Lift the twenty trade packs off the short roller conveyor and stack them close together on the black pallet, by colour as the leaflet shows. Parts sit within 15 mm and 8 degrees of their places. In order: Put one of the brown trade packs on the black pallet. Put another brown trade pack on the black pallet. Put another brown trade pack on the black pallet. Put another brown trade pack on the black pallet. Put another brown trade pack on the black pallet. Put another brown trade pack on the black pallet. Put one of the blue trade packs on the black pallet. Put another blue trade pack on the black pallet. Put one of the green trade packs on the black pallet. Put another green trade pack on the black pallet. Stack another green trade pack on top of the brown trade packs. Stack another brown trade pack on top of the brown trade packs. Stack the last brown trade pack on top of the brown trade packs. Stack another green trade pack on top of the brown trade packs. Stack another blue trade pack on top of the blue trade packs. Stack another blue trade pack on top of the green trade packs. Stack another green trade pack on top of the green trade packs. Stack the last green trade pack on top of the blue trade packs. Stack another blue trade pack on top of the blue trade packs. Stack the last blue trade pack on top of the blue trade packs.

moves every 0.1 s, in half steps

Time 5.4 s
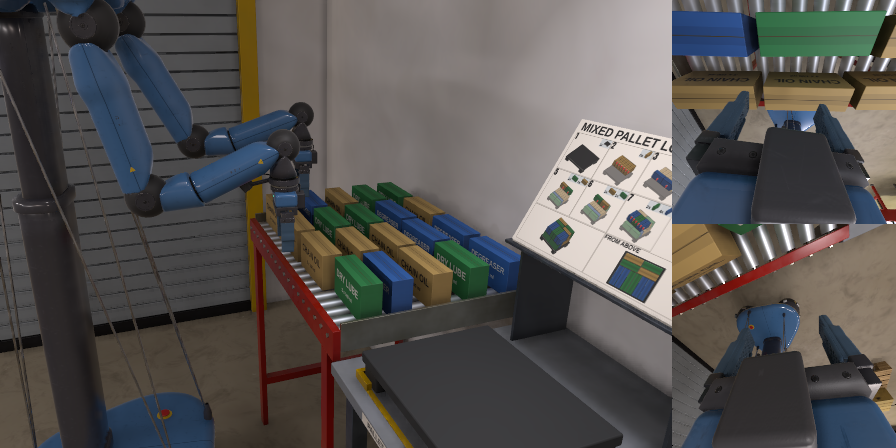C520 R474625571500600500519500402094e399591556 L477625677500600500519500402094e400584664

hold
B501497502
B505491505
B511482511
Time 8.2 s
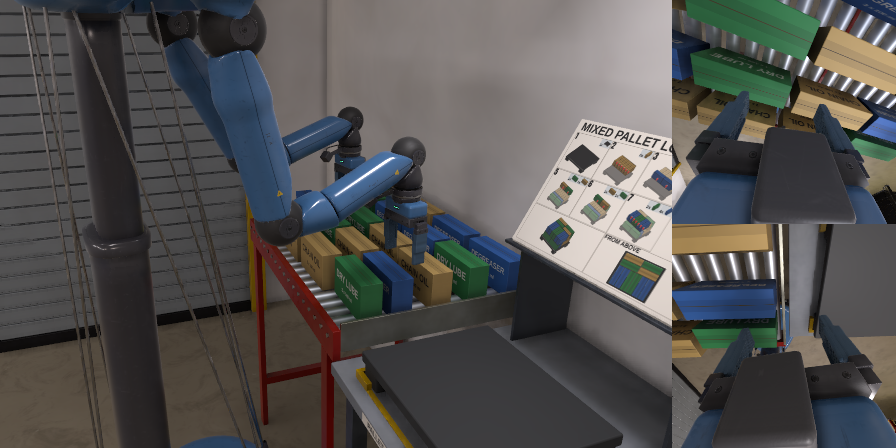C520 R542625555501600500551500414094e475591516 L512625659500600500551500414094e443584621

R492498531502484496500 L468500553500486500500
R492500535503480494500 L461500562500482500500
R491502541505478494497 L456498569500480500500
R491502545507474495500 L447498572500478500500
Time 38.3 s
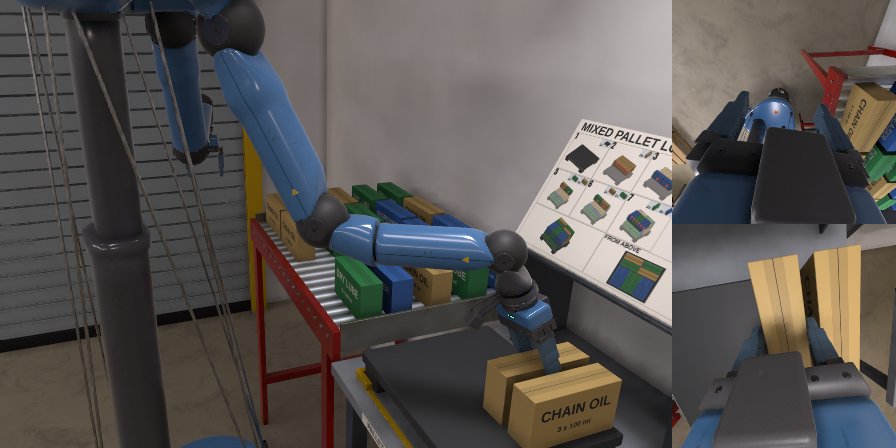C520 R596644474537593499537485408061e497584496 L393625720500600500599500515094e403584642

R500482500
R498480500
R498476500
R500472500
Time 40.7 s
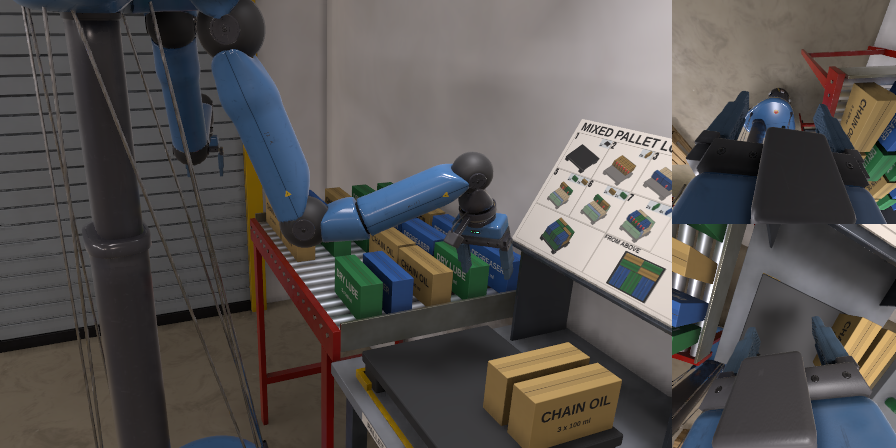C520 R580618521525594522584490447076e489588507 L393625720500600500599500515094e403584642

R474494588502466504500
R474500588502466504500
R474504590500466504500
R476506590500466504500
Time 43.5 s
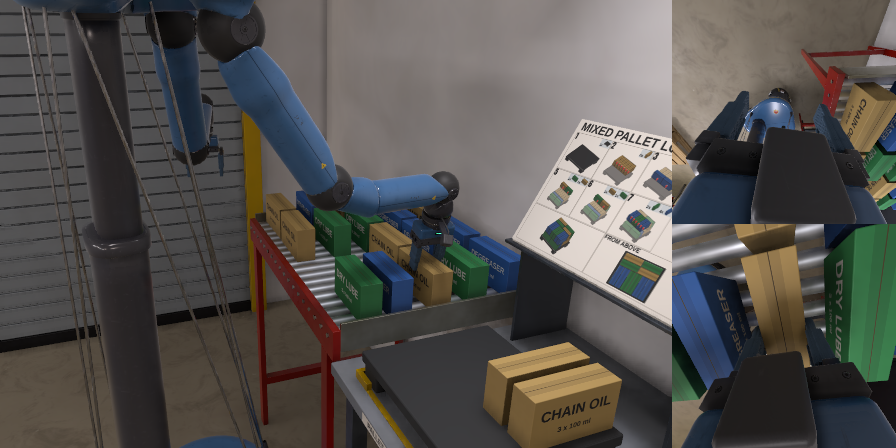C520 R560648591490597524593500537055e500579534 L393625720500600500599500515094e403584642

R500500500500500500460
R500500500500500500490
R500500500500500500490
R500500500500500500490
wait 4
R500492500
R500482500
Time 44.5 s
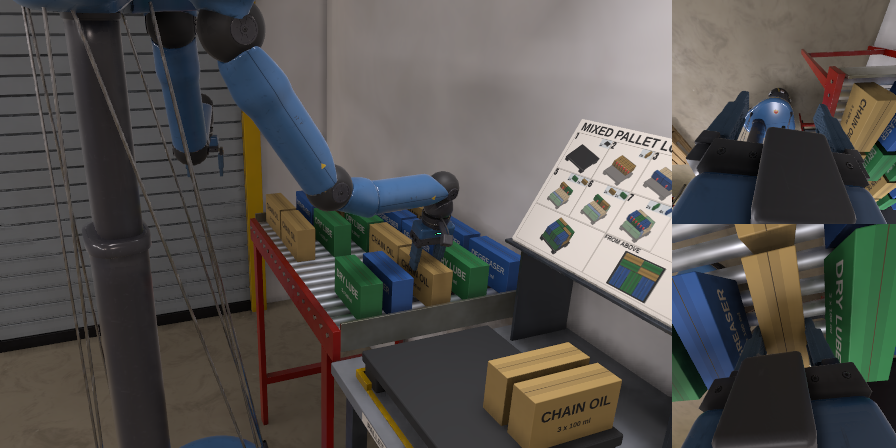C520 R560648591490597524593500537055e500579534 L393625720500600500599500515094e403584642

R502466500
R500456496500502500500
R503442490502506500500
R504434484502510498500
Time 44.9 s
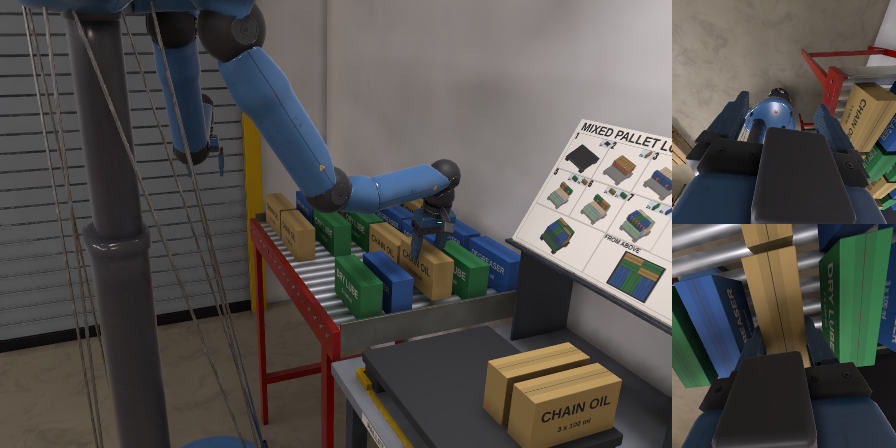C520 R561639590491597525594500535055e499580532 L393625720500600500599500515094e403584642

R507428473500516498500
R509430461500522498500
R513440453500528496500
R514454447500532496500
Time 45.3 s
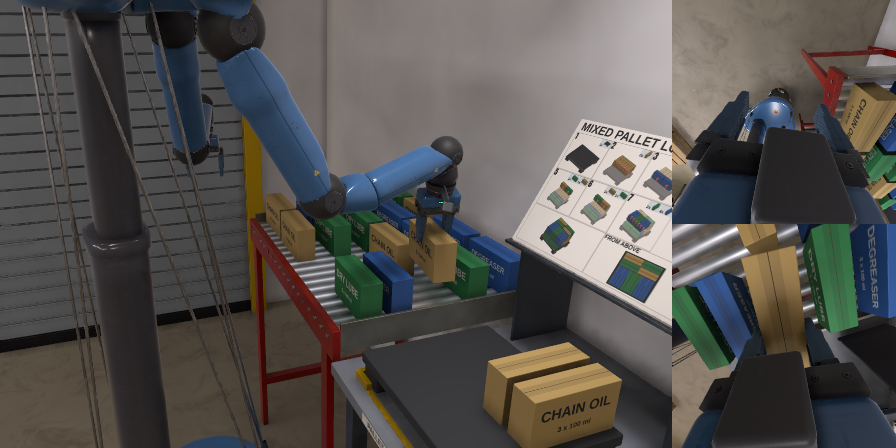C520 R563624582497597526598498519055e496583528 L393625720500600500599500515094e403584642

R516464447500534496500
R516474445500534496500
R517482444501534494500
R517488442501534494500
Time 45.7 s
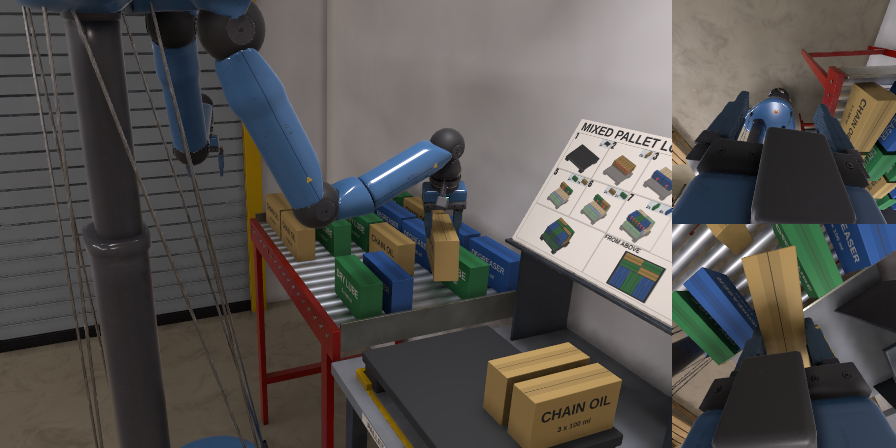C520 R567619570508596526600494493055e493585523 L393625720500600500599500515094e403584642

R517492440498532496500
R515496437498532496500
R517500436498534496500
R518504432498534496500
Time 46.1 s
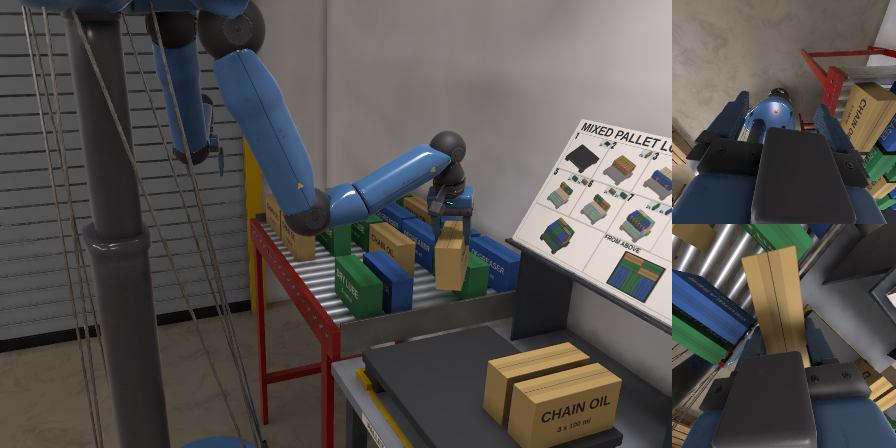C520 R571618556517596522594491468055e489587518 L393625720500600500599500515094e403584642

R518508430498534496500
R518512428496534496500
R519514426496532496500
R519516422496532496500
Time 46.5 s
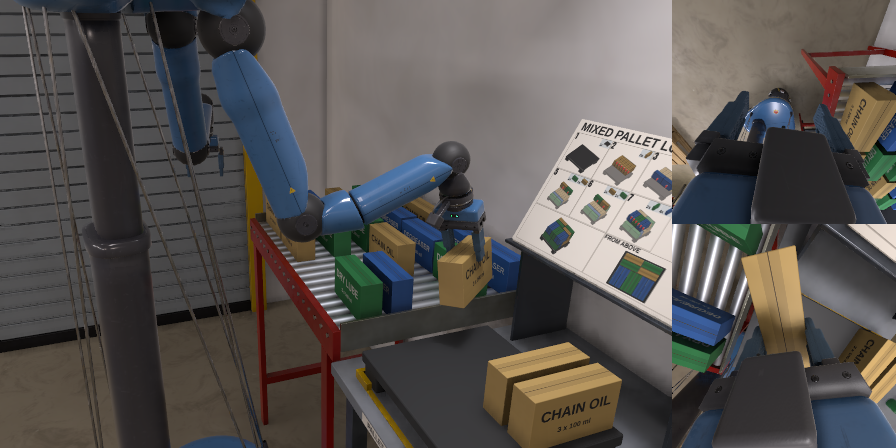C520 R575621543524596515584487447055e487589514 L393625720500600500599500515094e403584642

R520522416496534496500
R522526414496534496500
R522530414496534498500
R520532414496534498500
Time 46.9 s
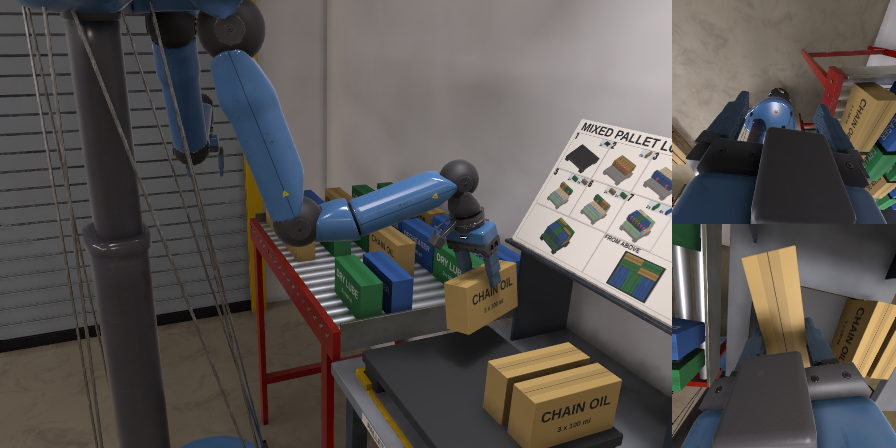C520 R580627524530595506567484428055e485589510 L393625720500600500599500515094e403584642

R519528418496532498500
R517524425496528498500
R516522431496526498500
R515522437496524498500
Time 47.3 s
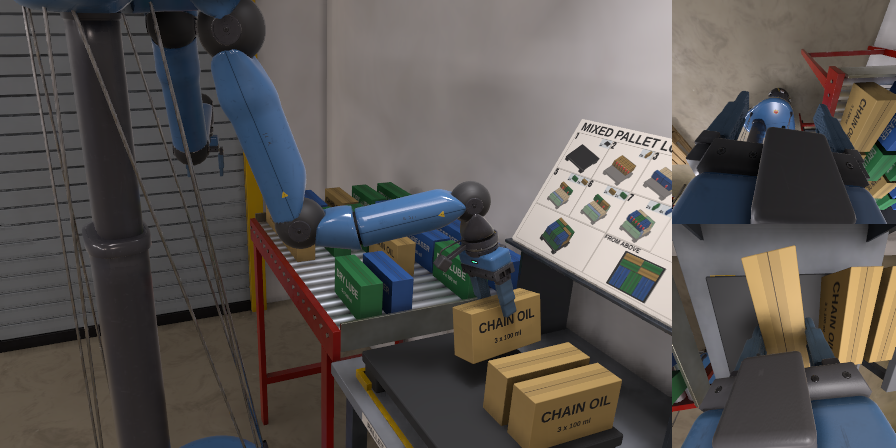C520 R585634505531595496546481413055e487589507 L393625719500600500599500515094e403584642

R512520445496520498500
R509518453498514498500
R508518465
R509520477
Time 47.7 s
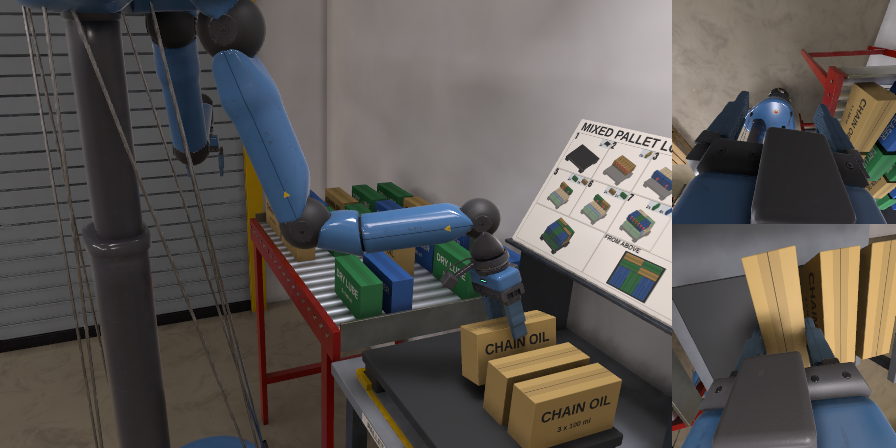C520 R588640494532594491536480409055e489588505 L393625719500600500599500515094e403584642

R506516485
R503512490
hold
hold
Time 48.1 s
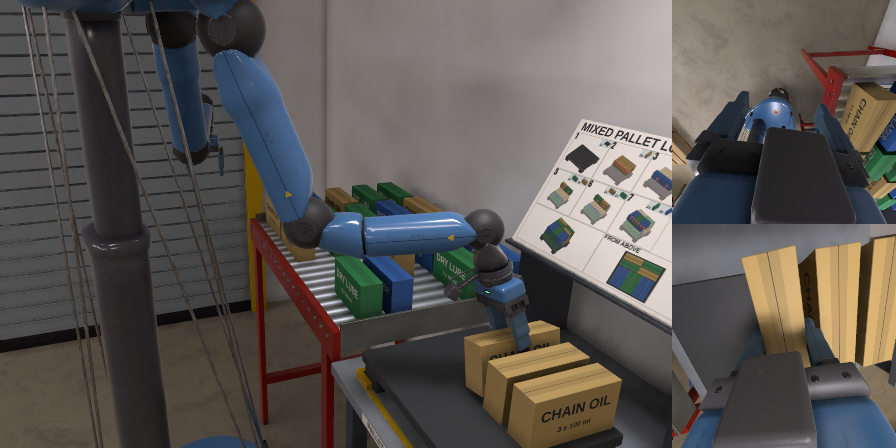C520 R589643492532594491536479409055e490588504 L393625719500600500599500515094e403584642

R498496500
hold
hold
R500498496
R501500494498502500500
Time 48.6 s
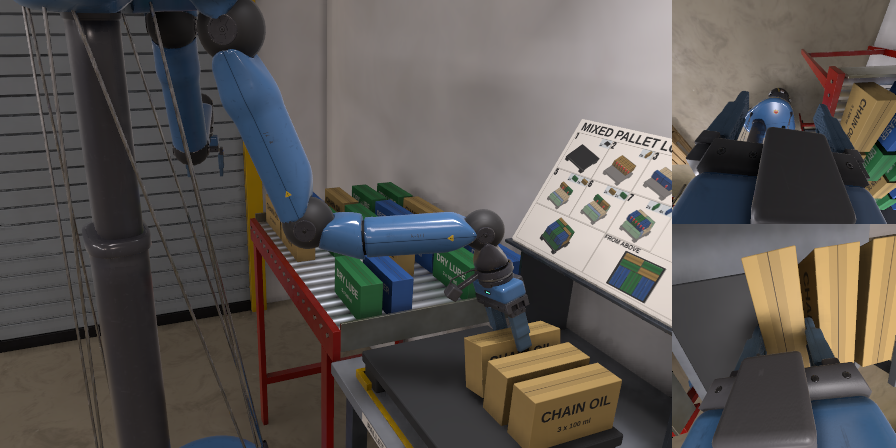C520 R589643491532594491536479409055e491588504 L393625719500600500599500515094e403584642

R503500492
R503498492500500500500
R503498490
R501498490
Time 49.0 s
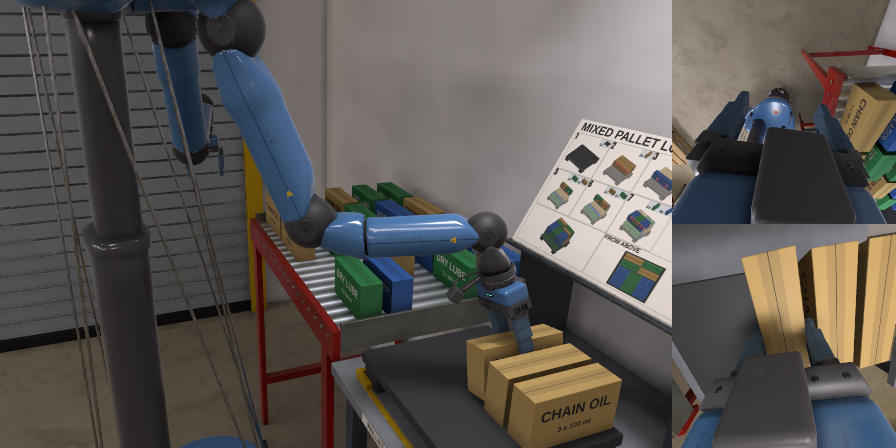C520 R590644489531595491536479409055e492587503 L393625720500600500599500515094e403584642

R501498490
R503498492
R503500494
R500502498
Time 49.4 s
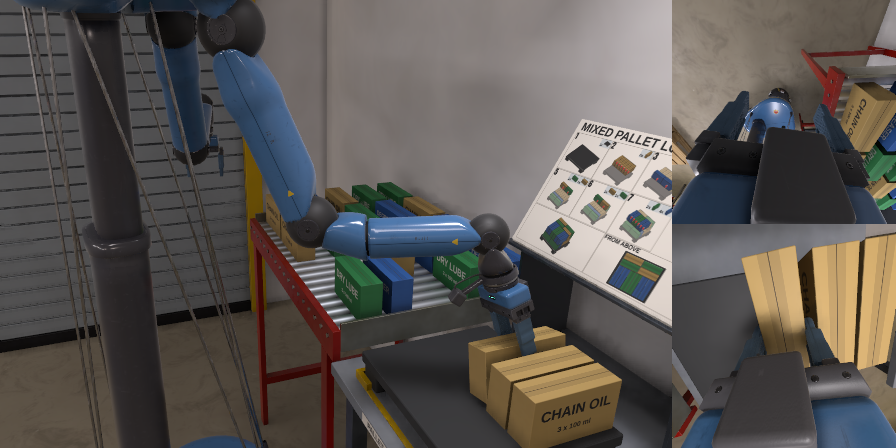C520 R590644488531595491536479409055e492587503 L393625720500600500599500515094e403584642

hold
hold
R498498500
R498500500
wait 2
R498504500500500500515
R498504500500500500506
hold
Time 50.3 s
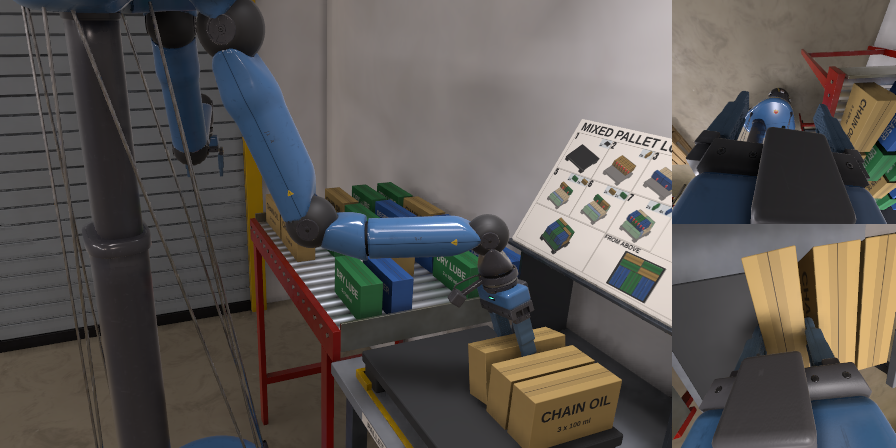C520 R590644488532594491536479409055e492587503 L393625720500600500599500515094e403584642

hold
hold
R500500500
R500496500
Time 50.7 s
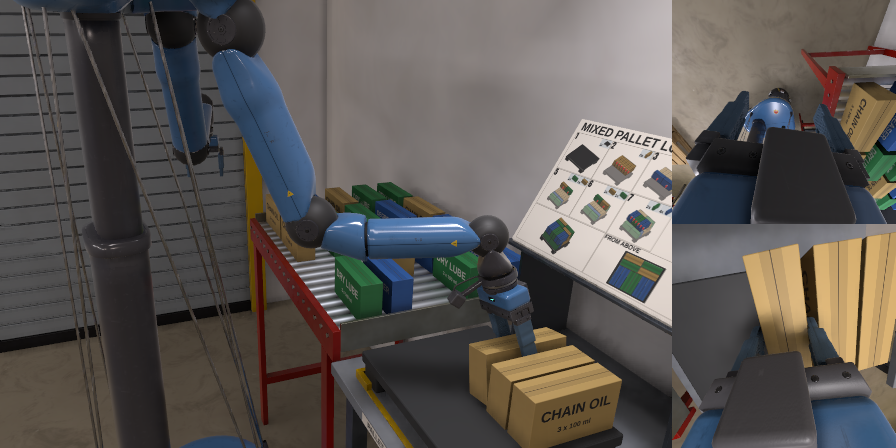C520 R590645488531594491536479409061e492587503 L393625719500600500599500515094e403584642

R500492500
R500486500
R500482502
R500478502
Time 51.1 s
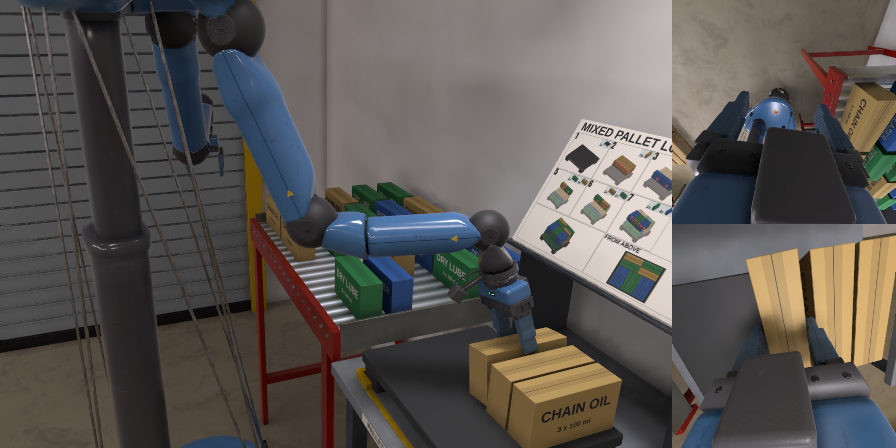C520 R590642488532594491536479409061e492587503 L393625720500600500599500515094e403584642

R500476500
R500472500
R500468500
R500466500
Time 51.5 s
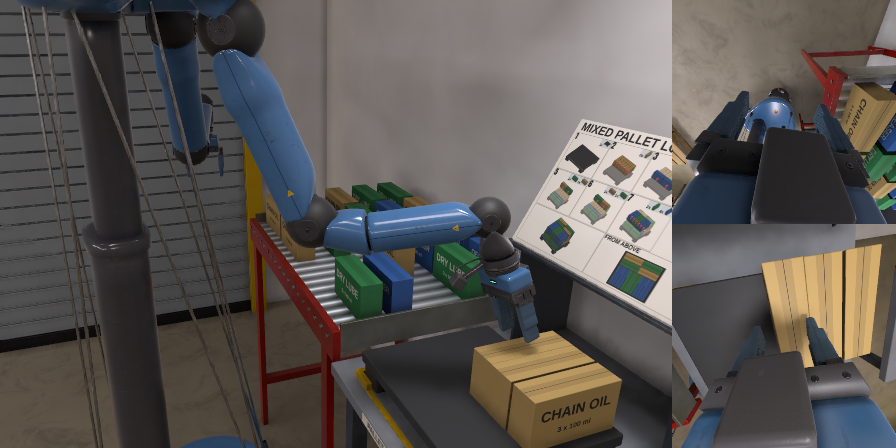C520 R590635488532594491536479409061e492587503 L393625720500600500599500515094e403584642

R500470498
R500480498
hold
hold
hold
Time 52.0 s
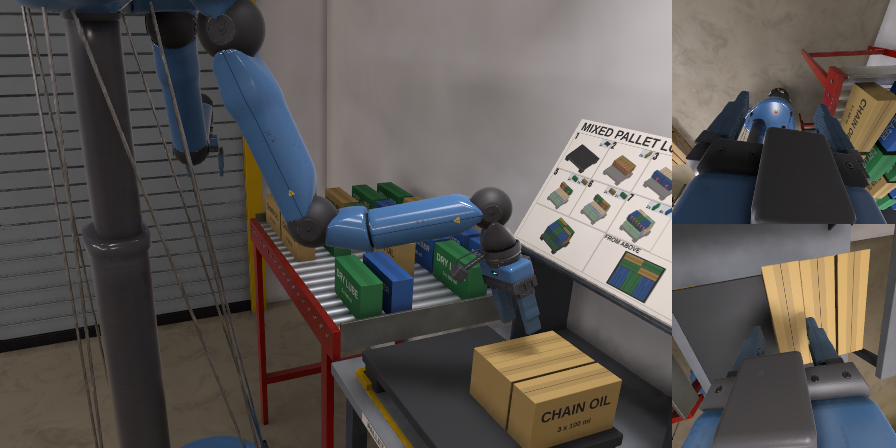C520 R590632488532594491536479409061e493587503 L393625720500600500599500515094e403584642

R493496511500496500515
R483494526502490500500
R473494539504486502500
R468494551504482502500
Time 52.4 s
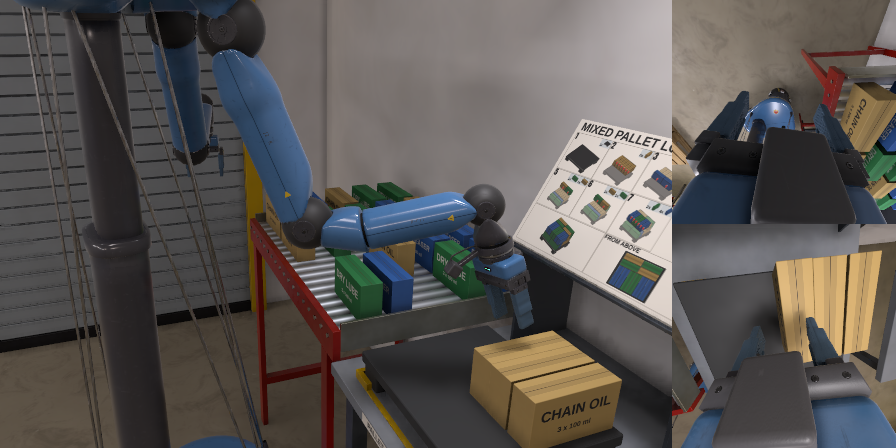C520 R587631493531595494542480411064e490588504 L393625719500600500599500515094e403584642

R460494564504476502500
R453492573504472502500
R447492578506470503500
R444494582506470503500
